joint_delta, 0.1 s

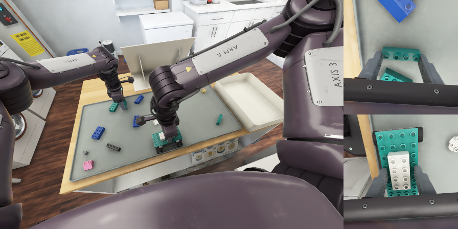R joints 118 21 -112 124 -67 15 93, 350 -44 80, 0 0 -100, 99 13 0, 46. L joints 103 14 -127 58 -66 29 52, 623 168 28, 0 0 -100, -100 -10 0, 62. Torso joints 688. Base. Head -12 54. Camera 127 -15 539, 57 -12 -81, -21 -98 0

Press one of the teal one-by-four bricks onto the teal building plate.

R497499497500501495500500 L499499500498501500500490 B500500500
